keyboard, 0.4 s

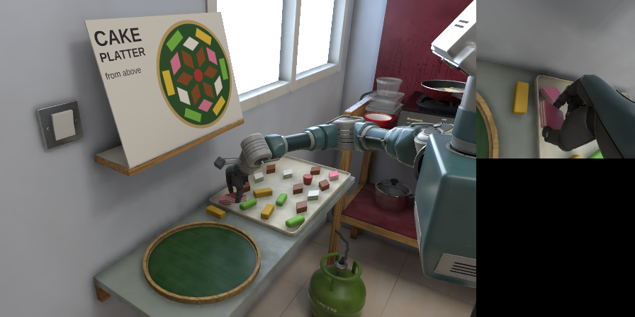R -7 588 996, 0 100 0, -43 0 90, 18, tips 15 24 125, 15 70 125, 6 44 66, -10 41 60, -22 41 54. Base. Camera 666, 0 42 91, 100 -1 0

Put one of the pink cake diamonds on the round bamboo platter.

> a45 f3 s74 e1 x15
